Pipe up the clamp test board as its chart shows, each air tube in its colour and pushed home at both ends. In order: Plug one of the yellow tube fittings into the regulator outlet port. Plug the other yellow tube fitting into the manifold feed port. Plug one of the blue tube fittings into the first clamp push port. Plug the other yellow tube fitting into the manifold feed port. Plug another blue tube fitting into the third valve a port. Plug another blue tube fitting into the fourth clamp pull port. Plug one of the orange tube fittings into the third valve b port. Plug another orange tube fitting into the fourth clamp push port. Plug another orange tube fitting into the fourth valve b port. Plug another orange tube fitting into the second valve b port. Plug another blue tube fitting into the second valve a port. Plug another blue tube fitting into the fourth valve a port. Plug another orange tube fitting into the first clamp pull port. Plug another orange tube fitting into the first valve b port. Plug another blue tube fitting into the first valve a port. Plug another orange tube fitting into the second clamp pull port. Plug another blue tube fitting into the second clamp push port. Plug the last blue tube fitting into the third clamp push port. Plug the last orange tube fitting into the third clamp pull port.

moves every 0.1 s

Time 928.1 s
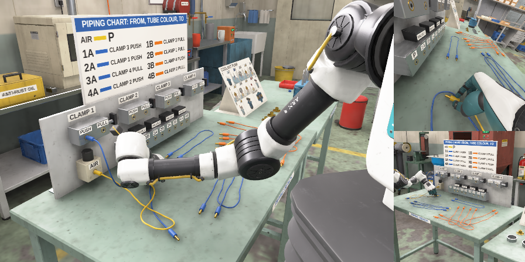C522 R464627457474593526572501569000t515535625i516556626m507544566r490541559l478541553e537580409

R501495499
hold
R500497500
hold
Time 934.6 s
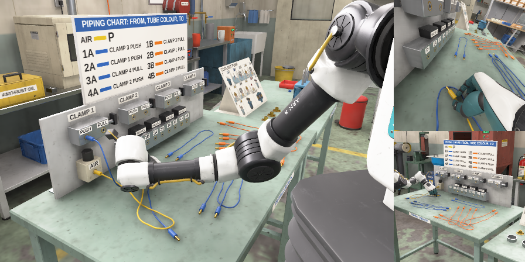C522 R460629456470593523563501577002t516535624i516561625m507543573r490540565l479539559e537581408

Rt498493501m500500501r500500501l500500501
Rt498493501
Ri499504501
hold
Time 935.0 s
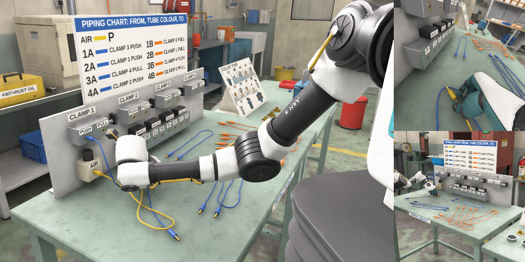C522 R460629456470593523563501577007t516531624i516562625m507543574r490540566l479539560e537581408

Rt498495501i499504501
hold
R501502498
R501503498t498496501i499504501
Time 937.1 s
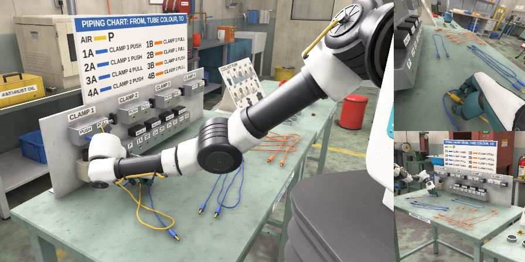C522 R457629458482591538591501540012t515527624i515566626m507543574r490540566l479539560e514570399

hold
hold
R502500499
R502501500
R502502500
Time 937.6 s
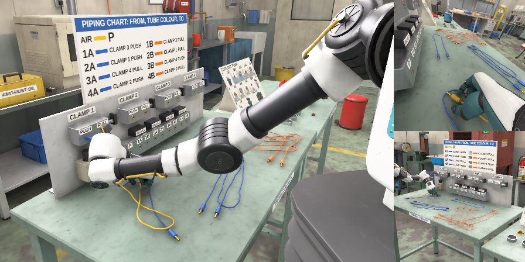C522 R457629458482591538591501541012t515527624i515566626m507543574r490540566l479539560e514570399

hold
Rt500501500
R501503500
hold
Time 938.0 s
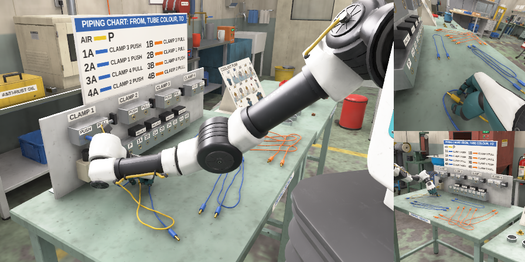C522 R457629458482591538591501540012t515527624i515566626m507543574r490540566l479539560e514570399

hold
Rt500505500i500495500
hold
Rt499505500i500494500
Rt499505500i501494500
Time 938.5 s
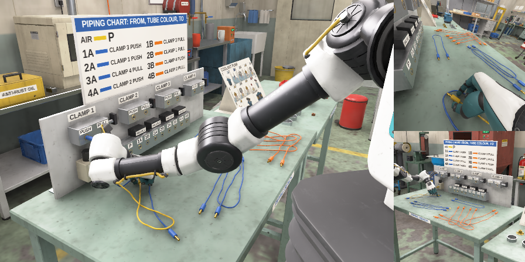C522 R457629459483591538592500540007t516531625i515563626m507543574r490540566l479539560e514570399

Rt499505500i501493500
Rt499505500i501493500
Rt499506500i500494500
Rt499504499i500494498
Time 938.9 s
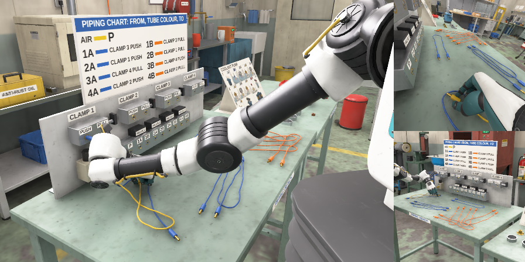C522 R457629459482591539591501540002t516534625i516558627m507543574r490540566l479539560e514569399

Rt500509497i501490496m500500497r500500498l500500498
Rt500512495i502487494r500500497l501500497
Rm500500497
Rt500514496i502487496m500500497r500500497l501501497
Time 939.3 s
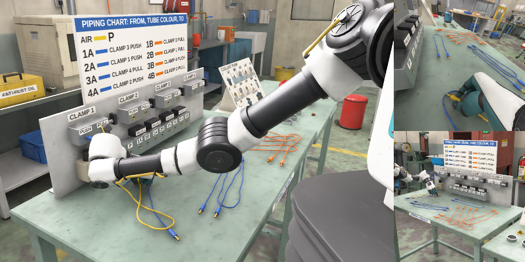C522 R457629459482591538591501541000t516535624i516556625m507544571r490540563l479539557e514570399

R502502499m500500497r500500497
hold
Rm500500497r500500497l500500498
hold
hold
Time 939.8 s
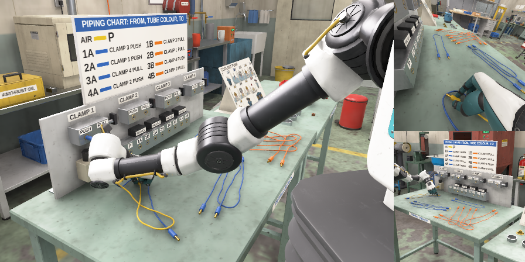C522 R457629459482591538591501540000t516535625i516556626m507544567r490540559l479540554e514570399

R502501499m500500497r500501498l500501498
R503500499
R502498499
R502497499m500501498r499501499l500501499
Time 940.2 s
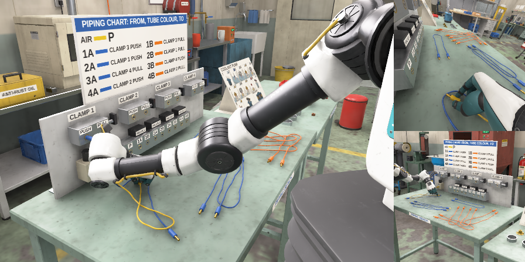C522 R457629459482591538591501541000t516535625i516556626m507544564r490541557l479541552e514570399

R502495499
R502493499t501511496i502489496l500501499
R502492499t501508497i501492497r500502499
R502491500t501507498i501493498m500500501r500501501l500500501
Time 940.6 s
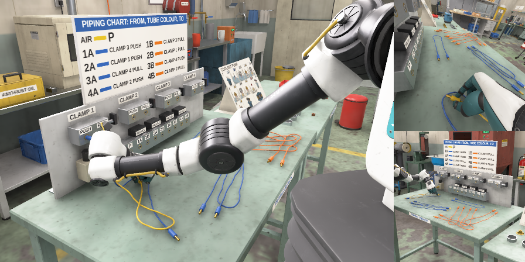C522 R457627458482591538591501541001t515535624i516557626m507545563r490542556l478542551e515571400

R505492502t502507498m500500502l501499502
R509493504i501493498m500499503r500499502
R514494508500501500500
R518494511
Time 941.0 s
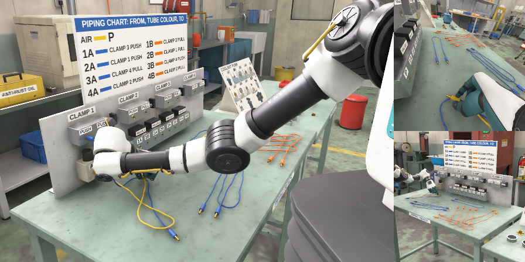C522 R461625461483591538592501540001t515535625i516557626m507544566r490542558l479541553e519572403

R519495513500501500500
R519497513500501500500
R519496513500502500500
R518496513
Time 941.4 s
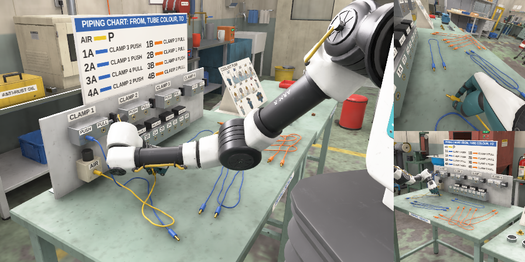C522 R468624467483591538592501538001t515535625i516557626m507544566r490542558l479541553e527574410

R518495515
R517497516500501500500
R516497516500502500500
R515497517
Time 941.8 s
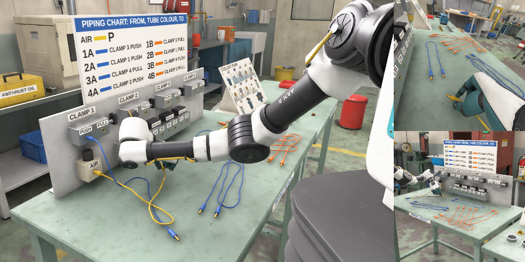C522 R475623474484591539593501536001t515535625i516557626m507544566r490542558l479541553e533574417

R514497517500501500500
R513496517500501500500
R512497517500501500500
R512498518500502500500
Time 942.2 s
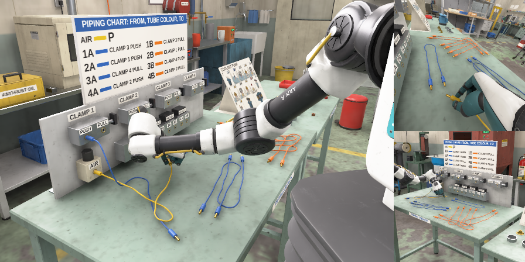C522 R480623481485591539594501535001t515535625i516557626m507544566r490542558l479541553e537572422

R511498519
R510498519
R510498520500501500500
R508498519
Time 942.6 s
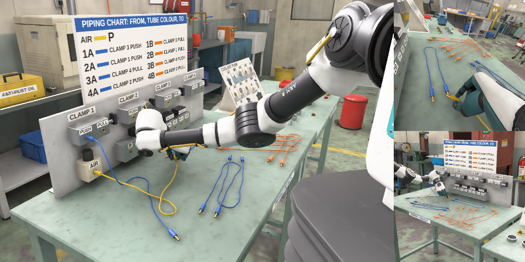C522 R484623490485591539594501533001t515535625i516557626m507544566r490542558l479541553e538569426

R506498520500502500500
R505499519
R505499518501501500500
R505499516501501500500
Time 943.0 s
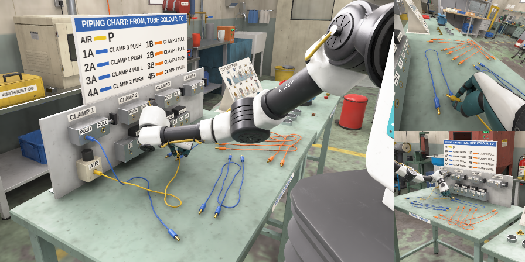C522 R486624498486591539595501531001t515535625i516557626m507544566r490542559l479541553e535566427

R504500512
R504500507
R503500503
R502498500
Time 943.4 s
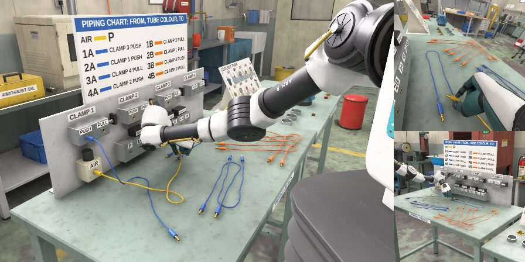C522 R487624501486591540595501531001t515535625i516557626m507544566r490542559l479541553e533565427

hold
hold
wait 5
R503498499
R504499499
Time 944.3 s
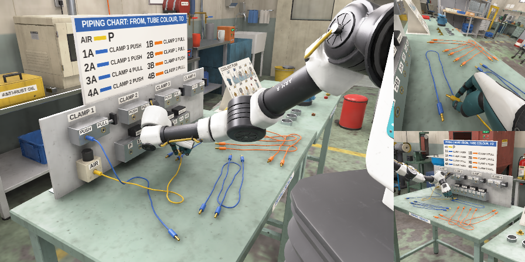C522 R487625501486591540595501531001t515535625i516557626m507544566r490542559l479541553e533565427

R503500499
R502500499
hold
hold
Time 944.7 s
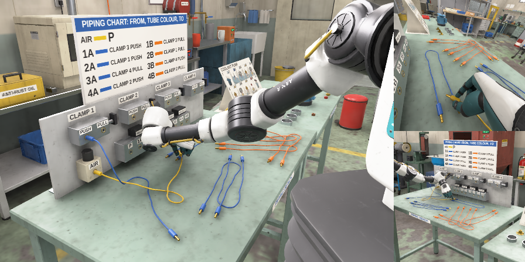C522 R487625501487591540595501531001t515535625i516557626m507544566r490542559l479541553e533565427

hold
Rt502506499i501494498m500500501r500500501l500499501
hold
Rm500500502r500500501
Rr500500501l500500501
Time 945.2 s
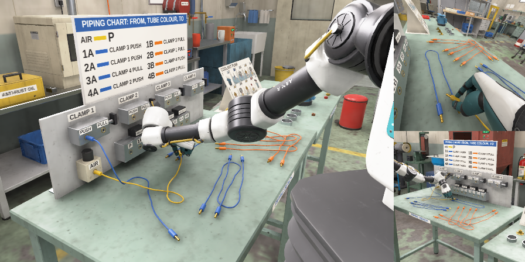C522 R487625501486591540595501531001t516534625i516557626m507544567r490541559l479540554e533565427

Rt501505498i501495498
Rt500505499m500500501r500500502l500500501
Ri500496499m500500501l501500502
Rt500504499m500500502r500499502
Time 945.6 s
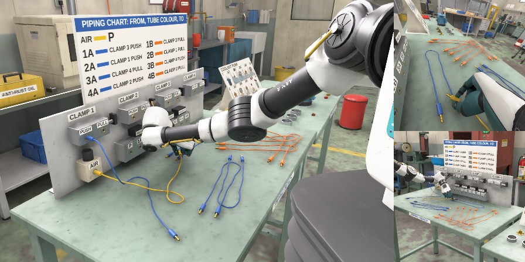C522 R487625501486591540595501531001t516534625i516557626m507544569r490541561l478540555e533565427

hold
hold
R501498498i500496499m499500501r500500501l500499501
R501499498
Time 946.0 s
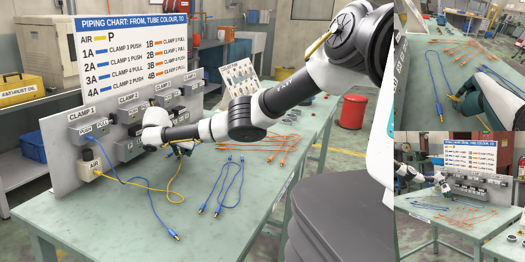C522 R487625501486591540595501531001t516534625i516557626m507544570r490540563l479540557e533565427

Rm500500501r500500501
R501500498m500500501
hold
hold
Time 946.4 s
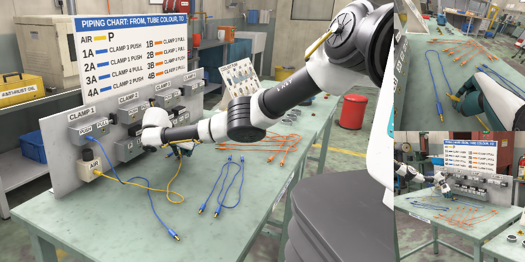C522 R487626501486591540595501531001t516534625i516557626m506544571r490540563l479539557e533565427

hold
R501499500l500500501
R500499501
R500500501
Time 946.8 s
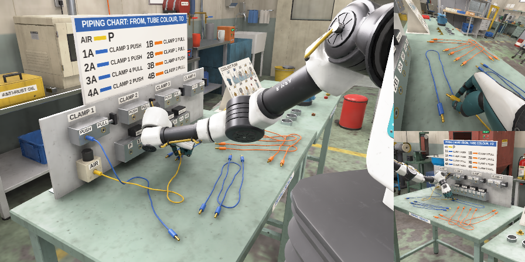C522 R487626502486591540595501531001t516534625i516557626m506544572r490540564l479539558e532565426

R500500501
hold
R502500500
R502500499
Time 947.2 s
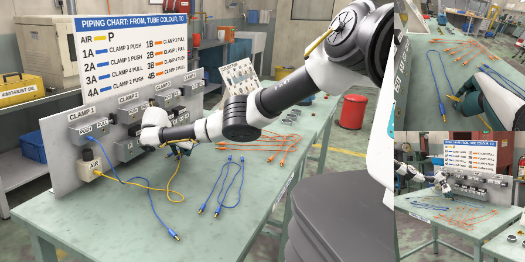C522 R486626503486591540595501531001t516534625i516557626m506544572r490540564l479539558e530564426

hold
hold
R502500498
R502501498
hold
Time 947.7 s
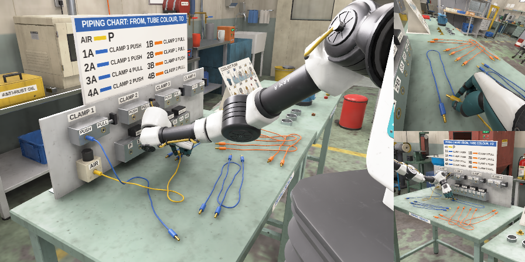C522 R486626503486591540595501531001t516534625i516557626m506544572r490540564l479539558e529564425

R502501498
R502502498
Rt498504499
hold
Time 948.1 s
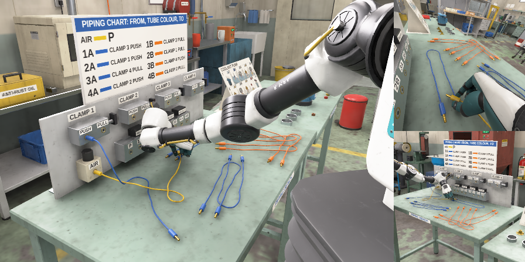C522 R486627503486591540595501531001t516534625i516557626m506544572r490540564l479539558e529564425

hold
hold
Rt501503499
Ri500498499
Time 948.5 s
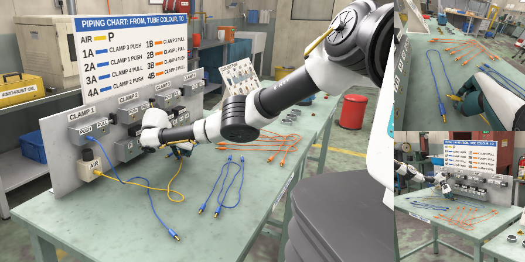C522 R486627503487591540595501531000t515535625i516555626m506544572r490540564l479539558e529564425

hold
hold
hold
hold
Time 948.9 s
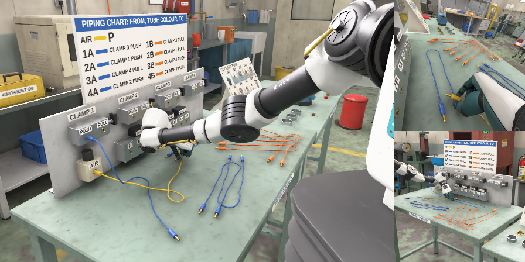C522 R486627503487591540595501531000t516536624i516556626m506544572r490540564l479539558e529564425

Rt501506499i501494499
Rt501510497i502490497m500500498r500500498l500501498
Rt501512496i502488495m500500497r500500497l501500497
Rt501512496i502487495m500500497l501501497
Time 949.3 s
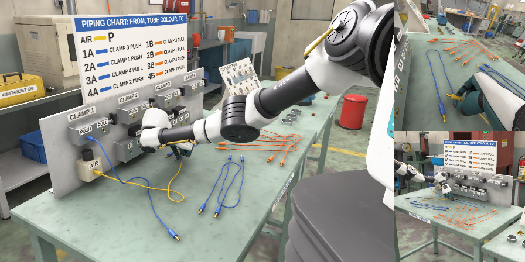C522 R486627503487591540595501531000t516537624i517555626m506544570r490541562l479540556e529564425

Rm500500497r500500497l501501498
Rt500508498i501492497m500500497l500500498
Rt501509498i502490497m500500497r500501497l500500498
Rt501510497i502489496m500500497l500500498
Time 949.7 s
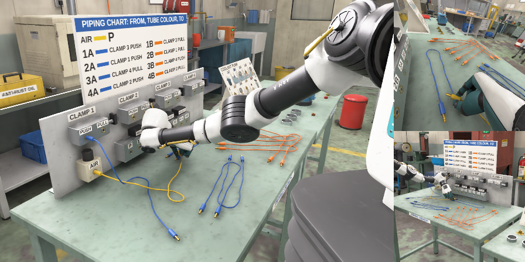C522 R486627503486591540595501531000t516537624i516555626m506544566r490541559l479540554e529564425

Rt501512496i502488496m500500497r500501498l500501498
Rr500501498
Rt500508497i501491497m500501498l500501499
Rt500505499i501494498m500501500
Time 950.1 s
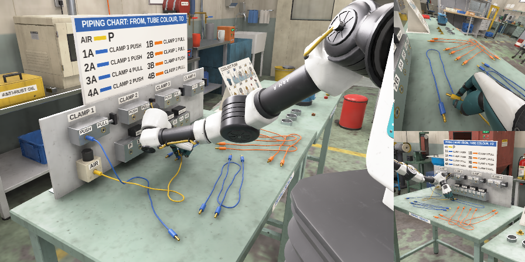C522 R486627503486591540595501531000t516538624i516555626m506544563r490542557l479541552e529564425

Rm500500502r500500501l500500501
R502496498r500500502
R502494498t501507498
R502493499t501506498i501495498m500500501l500500501
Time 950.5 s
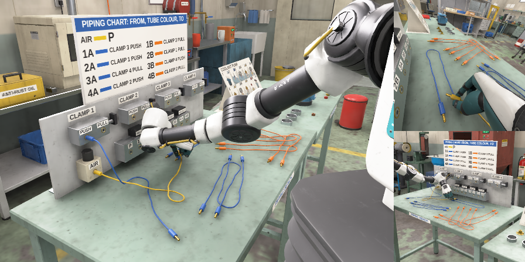C522 R486627503486591540595501531000t516537625i516555626m506544565r490542558l478541552e530564425

R502492498m500500501
R501491498i501494498r500500501
R498490497500498500500
R494490495500496500500
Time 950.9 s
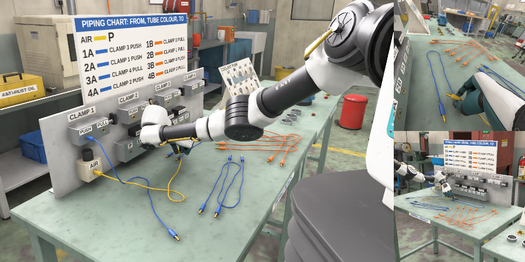C522 R486624502486591540595501532000t516537625i516555626m506544566r490542559l478541553e531564427

R488491491500492500500
R483491487500487500500
R481492484500485500500
R482494483500484500500
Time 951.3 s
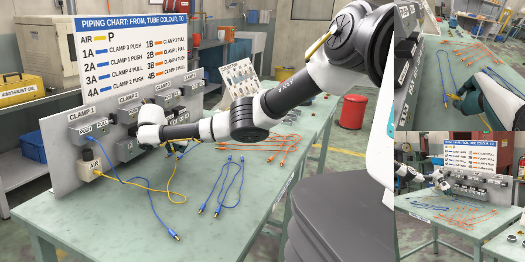C522 R480622499481591537590500544000t516537625i516555626m506544566r490542559l478541553e535566427

R483496482500484500500
R483497481500484500500
R482496481500484501500
R483495480500484501500
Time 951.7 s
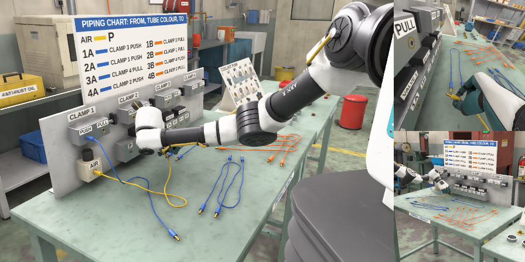C522 R471620491472591531576501565000t516537625i516555626m506544566r490542559l478541553e540569427

R485495480500484500500
R485494480500484500500
R487494482500485500500
R488494484500486501500
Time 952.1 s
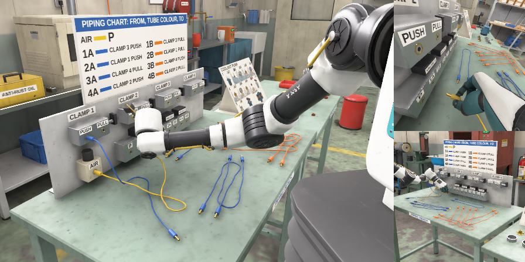C522 R465619483466591525559500580000t516537625i516555626m506544566r490542559l478541553e544570428

R491495487500488501500
R493496490500491500500
R494497494500494500500
R492498499
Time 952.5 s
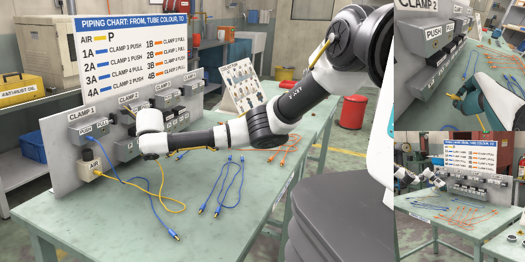C522 R462618479463591520549501587000t516537625i516555626m506544566r490542559l478541553e546571428

R491498503
R492498504
R495498504
R498498502
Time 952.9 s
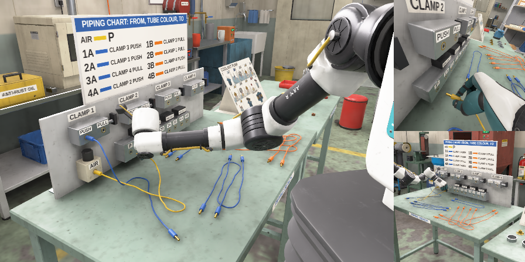C522 R458618480463591519547501588000t516537625i516555626m506544566r490542559l478541553e542571426

R499498500
hold
hold
hold
R499498501
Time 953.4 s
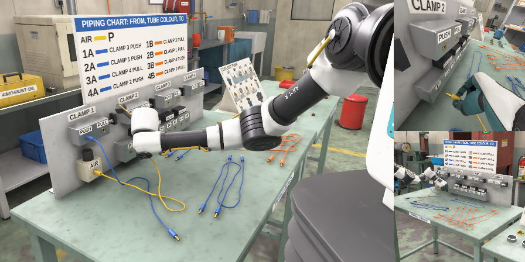C522 R457618480463591519547501588000t516537625i516555626m506544566r490542559l478541553e541571426

R496498503
R494497504
R493498503500499500500
R494498503
